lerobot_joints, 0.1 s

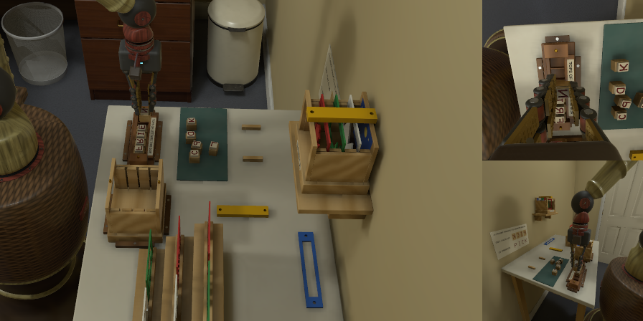R joints -30 -19 37 120 -1 42 -67, 330 173 901, 1 -1 -100, 99 14 1, 18. Torso joints 115. Camera 629 -911 1979, -3 66 -75, 99 12 6
{"j1.pos": -30.3, "j2.pos": -19.4, "j3.pos": 37.4, "j4.pos": 119.6, "j5.pos": -1.0, "j6.pos": 42.3, "j7.pos": -66.7, "grip.pos": 14, "t1.pos": 114.7}

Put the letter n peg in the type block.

{"j1.pos": -32.1, "j2.pos": -18.9, "j3.pos": 38.5, "j4.pos": 120.2, "j5.pos": 0.1, "j6.pos": 40.4, "j7.pos": -65.8, "grip.pos": 11, "t1.pos": 114.7}
